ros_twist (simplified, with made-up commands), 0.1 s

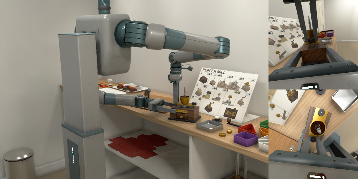R 490 -74 113, 0 0 -100, -86 -52 0, 24. L 492 -79 58, 40 -91 -9, -92 -40 0, 100. Base. Camera -842 -1400 607, 59 78 -22, 79 -61 -3

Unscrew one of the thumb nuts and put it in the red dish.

right_twist: {linear: {x: 0.006, y: 0.003, z: 0.000}, angular: {x: 0.00, y: 0.00, z: 2.03}}
right_gripper: {position: 0.010}
left_twist: {linear: {x: 0.000, y: 0.000, z: 0.000}, angular: {x: 0.00, y: 0.00, z: 0.00}}
left_gripper: {position: 0.090}
cmd_vel: {linear: {x: 0.000, y: 0.000}, angular: {z: 0.00}}
